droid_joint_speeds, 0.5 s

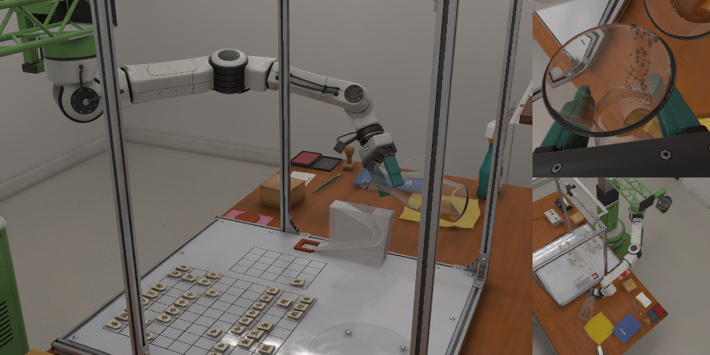R joints 37 95 107 52 43 51 146, 621 -686 865, -40 -53 -75, 48 58 -66, 61. Torso joints 295. Camera -813 -1090 1497, 82 43 -38, 45 -89 -2

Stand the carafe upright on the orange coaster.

[-0.23, 0.18, 0.03, 0.38, -0.09, -0.03, -0.18, 0.45, 0.000]
